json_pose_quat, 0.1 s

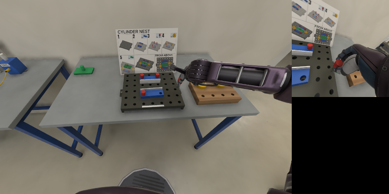R 569 -75 160, 22 22 -95, 94 -31 14, 17, tips 13 22 105, 20 52 105, 5 53 105, -9 35 47, -18 35 43. Base. Camera 127 13 517, 63 13 -76, 20 -98 0
{"arm": {"position": [0.569, -0.075, 0.160], "rotation": [0.026, -0.794, -0.587, -0.156], "gripper": 0.017, "thumb": [0.013, 0.022, 0.105], "index": [0.020, 0.052, 0.105], "middle": [0.005, 0.053, 0.105], "ring": [-0.009, 0.035, 0.047], "little": [-0.018, 0.035, 0.043]}, "base": [0.000, 0.000, 0.000]}

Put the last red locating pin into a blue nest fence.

{"arm": {"position": [0.558, -0.023, 0.154], "rotation": [0.034, -0.769, -0.619, -0.153], "gripper": 0.003, "thumb": [0.014, 0.038, 0.100], "index": [0.018, 0.044, 0.103], "middle": [0.005, 0.047, 0.102], "little": [-0.018, 0.036, 0.043]}}
